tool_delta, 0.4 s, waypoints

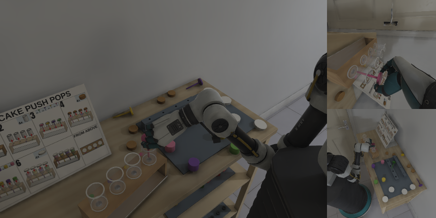R -41 584 542, -63 64 44, -57 0 -82, 24, tips 16 20 125, 15 72 125, 6 45 62, -10 43 56, -22 42 51. Base. Camera 803, 0 65 76, 100 -1 0

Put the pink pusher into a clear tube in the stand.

R502499501500500500485t499510498i501491499m500500500r500500500l501500500 B500500500
